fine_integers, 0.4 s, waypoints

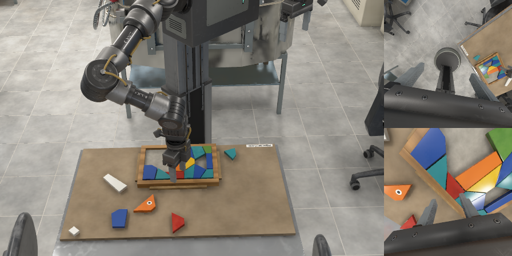R 336 -432 68, 0 0 -100, -35 94 0, 54. L 379 79 437, 0 0 -100, 0 -100 0, 110. Base. Camera 1272 -1156 1172, -60 51 -61, 66 75 -2
33590,-43156,6787,5618,-30898,7,5447,37858,7863,43739,31414,16,8,11000,0,0,0

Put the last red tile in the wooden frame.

42890,-51118,6434,-4950,-30987,68,5450,37887,7871,43731,31414,16,2,11000,-1,-7,3
